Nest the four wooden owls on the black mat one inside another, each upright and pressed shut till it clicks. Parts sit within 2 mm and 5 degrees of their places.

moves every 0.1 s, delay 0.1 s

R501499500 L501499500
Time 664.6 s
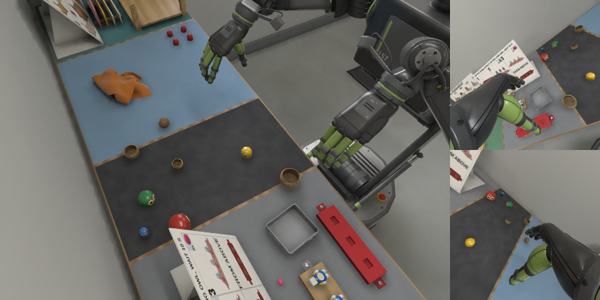C557 R503655417500600500415500447096t515488623i521606624m504606625r487607622l472604602e531649493 L563642345500600500585500553096t515512623i521394624m504394625r487393622l472396602e631635315

B501498500
B504493499
B509485498
B514478497
B518470496
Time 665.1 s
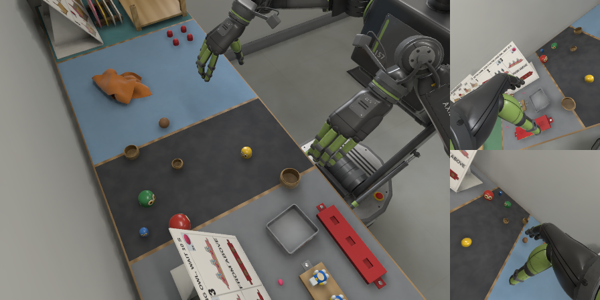C557 R499654419500600500415500447096t515488623i521606624m504606625r487607622l472604602e528649495 L559641347500600500585500553096t515512623i521394624m504394625r487393622l472396602e628635316

B521464495
B524459495
B528453495
B531448494
B533445493
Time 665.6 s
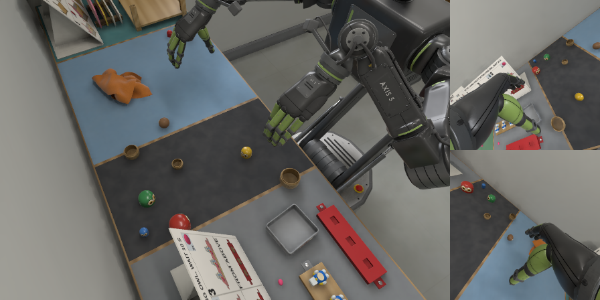C557 R476655434500600500414500449096t515488623i521606624m504606625r487607622l472604602e508649508 L534642360500600500586500551096t515512623i521394624m504394625r487393622l472396602e605635328

L500499502 B534442492
B535440492
B535439493
B536439493
B535441493
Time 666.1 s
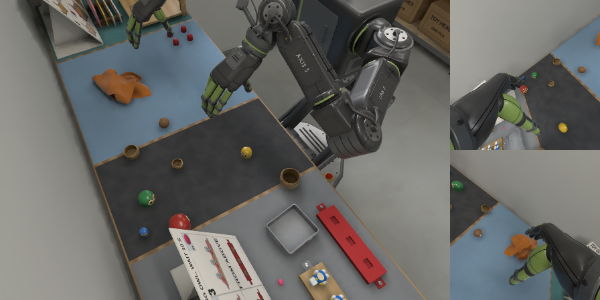C557 R442655456500600500413500451096t515488623i521606624m504606625r487607622l472604602e478649529 L499642381500600500587500549096t515512623i521394624m504394625r487393622l472396602e569635346

B534443492
B533445493
B530449494
B527454494
B524459494
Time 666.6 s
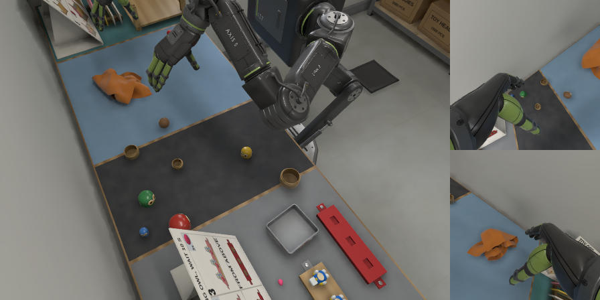C557 R412655478501600500411500453096t515488623i521606624m504606625r487607622l472604602e449649550 L466642402500600500589500546096t515512623i521394624m504394625r487393622l472396602e535635364

B521465496
B517472497
B513478497
B509485498
hold
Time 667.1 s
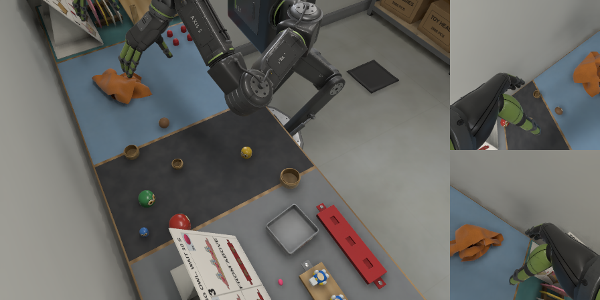C557 R396655490500600500411500455096t515488623i521606624m504606625r487607622l472604602e432649562 L449642413500600500589500545096t515512623i521394624m504394625r487393622l472396602e516635376

hold
hold
hold
hold
hold
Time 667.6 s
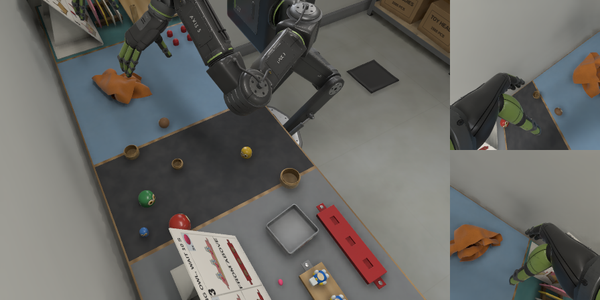C557 R396655490500600500411500455096t515488623i521606624m504606625r487607622l472604602e431649564 L449642413500600500589500545096t515512623i521394624m504394625r487393622l472396602e514635377

hold
hold
hold
hold
Lr500504501
Li501500500m501500500r500524499l501512505
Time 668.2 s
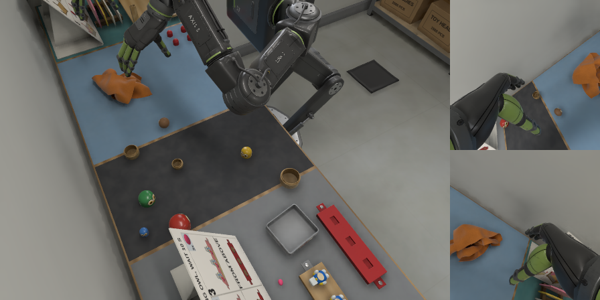C557 R395655490500600500411500455096t515488623i521606624m504606625r487607622l472604602e431649564 L449642413500600500589500545096t515512623i521394624m504394625r487393622l472396602e514635377

Li502500500m502500500r501558481l505543504
Lr502560455l507563481
Li502500500r502540450l505551457
Lr502512466l503524457
hold
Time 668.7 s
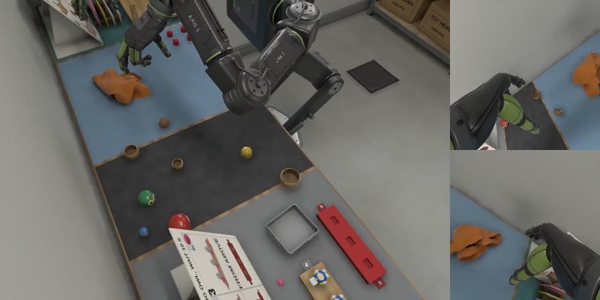C557 R395655490500600500411500455096t515488623i521606624m504606625r487607622l472604602e431649564 L449642413500600500589500545096t515512623i523395624m506394625r489459582l478459587e514635377

Ll501499491
L501500498t500492501i500511501m500508500r500500495l500499495
L501504492t500488501i500515501m500512500e509497495
R501499500 L500509483500499500500t500488501i500514500m500512500e519495489
L500515471500498500500t500488500i500511500m500512500e527495486
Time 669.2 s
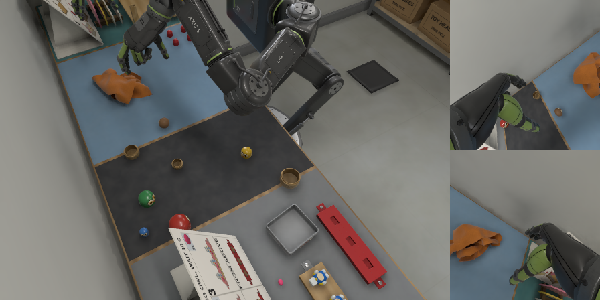C557 R395655491500600500411500455096t515488623i521606624m504606625r487607622l472604602e431649564 L449643412500600500589500545088t515505624i524405626m506401625r490460567l478461560e516635376

L500521462500497500500t500487500i500512500m500512500e528505486
L501525457t500487500i500513500m500512500e528514487
L500526456500498501500t500488500i500511500m500512500
L500526456500497501500t500490500i500505500m500511500
L499524455500497501500t500497500i500503500m500505500
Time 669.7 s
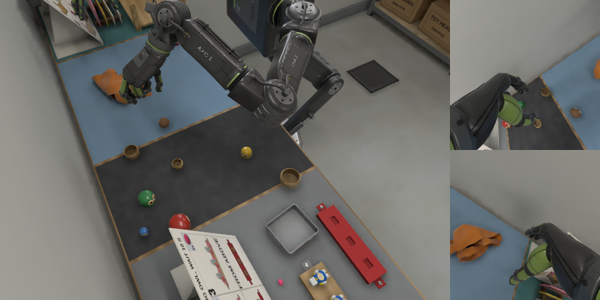C557 R395655490500600500411500455096t515488623i521606624m504606625r487607622l472604602e431649564 L448654392501600500587499548051t515487624i524423625m506419625r490460566l478461559e530638369

L498525454500498500500t500498500m500504500
L497527452500497500500i500502500
L496528452t500490499i499506499m500506499r500499499l501500499
L497527454499498501500t500499500i500501500m500501500r500499500l501500500
L499527454499497501500t500499500i500499500m500499500
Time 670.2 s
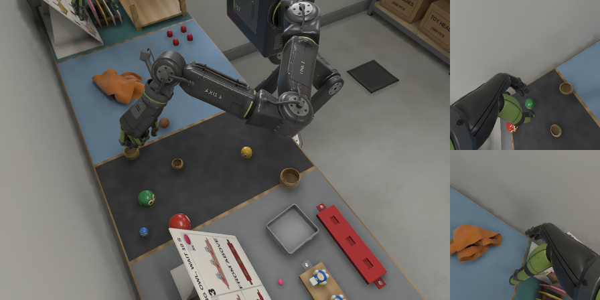C557 R395655490500600500411500455096t515488623i521606624m504606625r487607622l472604602e431649564 L447669366501600501585499553038t515481624i524428625m506427625r490460566l478461559e540645367

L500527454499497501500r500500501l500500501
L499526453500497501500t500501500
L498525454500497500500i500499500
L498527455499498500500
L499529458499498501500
